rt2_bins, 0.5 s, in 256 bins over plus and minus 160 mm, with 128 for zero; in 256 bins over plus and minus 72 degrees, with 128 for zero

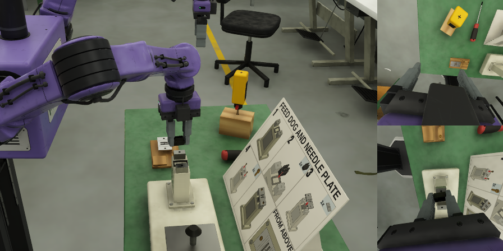R 440 -83 207, 0 0 -100, 98 22 0, 29. L 510 315 332, 0 0 -100, 0 -100 0, 94. Base. Camera 424 -1017 812, 4 85 -52, 100 -3 2

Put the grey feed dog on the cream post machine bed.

0 131 115 125 128 128 121 201 128 128 128 128 128 128 0 128 128 128
